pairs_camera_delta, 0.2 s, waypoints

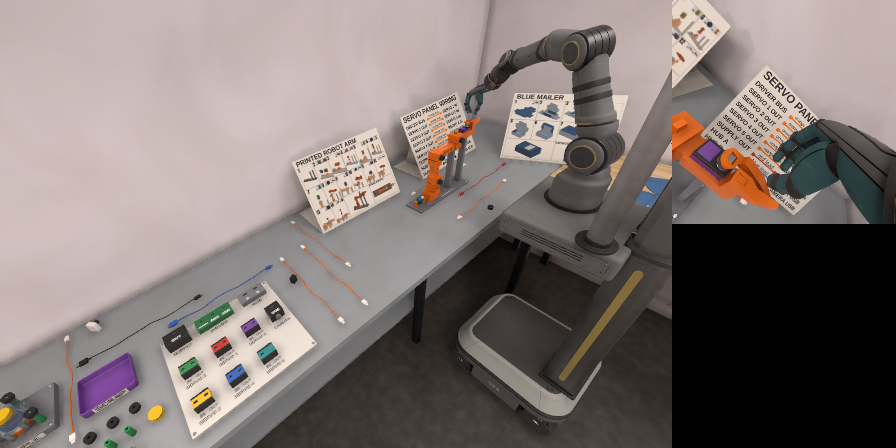R 552 -457 1248, 9 78 61, -57 -47 68, 13, tips 11 27 104, 19 53 105, 3 52 105. Base. Camera 785, -11 -78 -62

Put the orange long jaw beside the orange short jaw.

position x=-1 y=-10 z=-7 thumb thumb_x=-1 thumb_y=+0 thumb_z=+0 index index_x=+0 index_y=+0 index_z=+0 middle middle_x=+0 middle_y=+1 middle_z=+0 | base forward=+1 left=+0 turn_left=+0.0
